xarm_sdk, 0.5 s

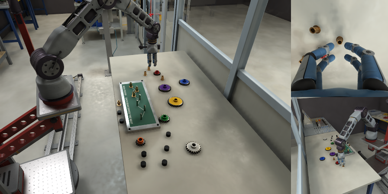R 910 152 904, 0 0 -100, 30 95 0, 25, tips 18 -21 147, 18 20 146, -18 21 147, -18 -21 147. Base. Camera 358 -970 1548, 33 73 -60, 91 -41 0
arm.set_servo_cartesian([910.3, 151.9, 904.1, 180.0, 0.1, 162.4])
arm.set_gripper_position(168)
arm.move_thumb(18.4, -20.6, 146.7)
arm.move_index(18.4, 20.4, 146.5)
arm.move_middle(-18.4, 21.0, 146.6)
arm.move_ring(-18.4, -20.6, 146.5)
base.move(0.0, 0.0, 0.0)

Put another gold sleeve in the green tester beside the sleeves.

arm.set_servo_cartesian([909.5, 152.0, 894.5, 179.9, 0.1, 162.4])
arm.set_gripper_position(171)
arm.move_thumb(18.4, -20.0, 146.3)
arm.move_index(18.4, 20.1, 146.4)
arm.move_middle(-18.4, 21.0, 146.8)
arm.move_ring(-18.4, -20.8, 146.4)
base.move(0.1, 0.2, 0.0)
